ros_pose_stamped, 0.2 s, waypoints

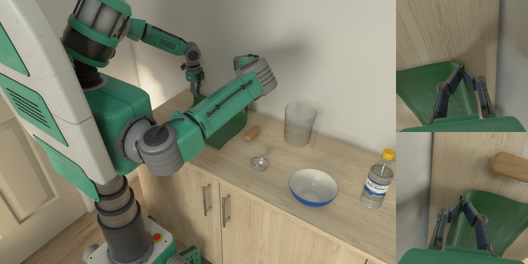R 642 -145 66, 5 0 -100, -100 -4 -5, 8. L 631 116 68, 5 0 -100, 100 4 5, 6. Base. Camera -370 -771 837, 60 54 -60, 63 -77 -7
right_pose: {position: {x: 0.6425, y: -0.1449, z: 0.0661}, orientation: {x: -0.721, y: 0.693, z: -0.017, w: 0.017}}
right_gripper: {position: 0.0075}
left_pose: {position: {x: 0.6308, y: 0.1162, z: 0.0675}, orientation: {x: 0.693, y: 0.721, z: 0.020, w: 0.018}}
left_gripper: {position: 0.0060}
base: {forward: 0.0000, left: 0.0000, turn_left: 0.000}

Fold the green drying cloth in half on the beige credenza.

right_pose: {position: {x: 0.6018, y: -0.1462, z: 0.0934}, orientation: {x: -0.721, y: 0.693, z: -0.009, w: 0.011}}
right_gripper: {position: 0.0073}
left_pose: {position: {x: 0.5893, y: 0.1152, z: 0.0949}, orientation: {x: 0.693, y: 0.721, z: 0.014, w: 0.013}}
left_gripper: {position: 0.0041}
base: {forward: -0.0001, left: 0.0000, turn_left: 0.000}
